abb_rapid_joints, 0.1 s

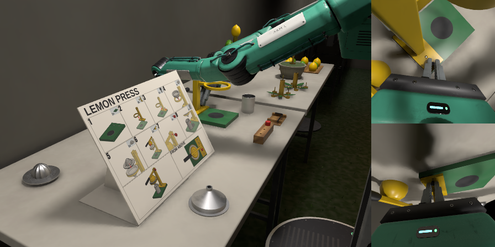R joints 61 26 -88 77 -97 46 147, 646 -29 43, 12 50 -86, -98 21 -1, 9. L joints 55 5 -51 38 68 -99 -124, 657 80 42, -44 -27 -85, -52 85 0, 9. Torso joints 800. Base. Camera 159 1221 500, 38 -84 -39, -91 -41 0
T_ROB_R: MoveAbsJ [61.3,26.1,-88.3,77.0,-97.0,45.9,147.0], vmax, fine, tool0;
T_ROB_R: g_MoveTo 9.0;
T_ROB_L: MoveAbsJ [55.4,5.4,-50.9,38.3,68.3,-99.2,-124.2], vmax, fine, tool0;
T_ROB_L: g_MoveTo 8.8;
Set_torso [800.5];
Set_base [0.0,0.0,0.0];

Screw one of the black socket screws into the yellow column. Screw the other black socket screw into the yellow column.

T_ROB_R: MoveAbsJ [61.4,27.1,-89.3,79.8,-102.7,44.1,158.9], vmax, fine, tool0;
T_ROB_R: g_MoveTo 23.0;
T_ROB_L: MoveAbsJ [57.8,2.7,-53.2,32.8,67.1,-101.2,-134.0], vmax, fine, tool0;
T_ROB_L: g_MoveTo 23.8;
Set_base [0.0,-0.1,0.0];
